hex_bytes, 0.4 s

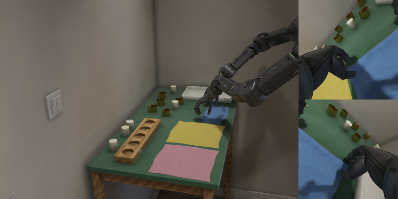R 338 709 1848, 3 100 -2, -93 4 38, 36, tips 13 15 104, 17 64 105, 3 64 106, -11 65 102, -24 66 91. L 265 708 1671, 3 100 -2, 93 -4 -37, 37, tips 13 -14 104, 17 -64 105, 3 -64 105, -11 -64 102, -23 -66 92. Base. Camera 749, -2 35 94, 100 5 0

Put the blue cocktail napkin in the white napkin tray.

83980D8738008008008C58008008008008008008008008008008008008008008007E17FB8728078118008A5800800800800800800800800800800800800800800800800800800
